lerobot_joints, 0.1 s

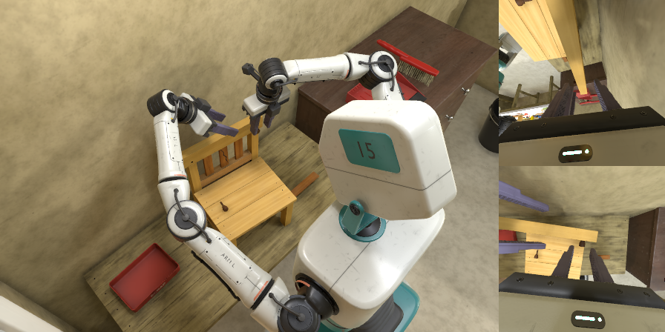R joints 118 29 -94 90 -76 97 -108, 501 -135 379, 19 -4 -98, -20 -98 1, 40. L joints 103 8 -82 42 -50 87 -62, 563 -55 406, -13 -66 -74, 98 -20 0, 60. Torso joints 317. Base. Camera -40 453 1321, 40 -40 -82, -72 -70 -1
{"right_j1.pos": 118.1, "right_j2.pos": 29.1, "right_j3.pos": -93.7, "right_j4.pos": 89.8, "right_j5.pos": -76.3, "right_j6.pos": 97.0, "right_j7.pos": -108.1, "right_grip.pos": 31, "left_j1.pos": 103.1, "left_j2.pos": 8.0, "left_j3.pos": -82.0, "left_j4.pos": 42.0, "left_j5.pos": -50.5, "left_j6.pos": 87.1, "left_j7.pos": -61.8, "left_grip.pos": 47, "t1.pos": 316.8, "forward.pos": 0.0, "left.pos": 0.0, "turn_left.pos": 0.0}

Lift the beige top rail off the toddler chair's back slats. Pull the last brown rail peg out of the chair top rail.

{"right_j1.pos": 117.8, "right_j2.pos": 29.2, "right_j3.pos": -93.8, "right_j4.pos": 89.9, "right_j5.pos": -76.6, "right_j6.pos": 96.7, "right_j7.pos": -108.1, "right_grip.pos": 31, "left_j1.pos": 102.5, "left_j2.pos": 8.5, "left_j3.pos": -82.2, "left_j4.pos": 43.6, "left_j5.pos": -50.6, "left_j6.pos": 86.1, "left_j7.pos": -61.5, "left_grip.pos": 47, "t1.pos": 316.8, "forward.pos": 0.0, "left.pos": 0.0, "turn_left.pos": 0.0}
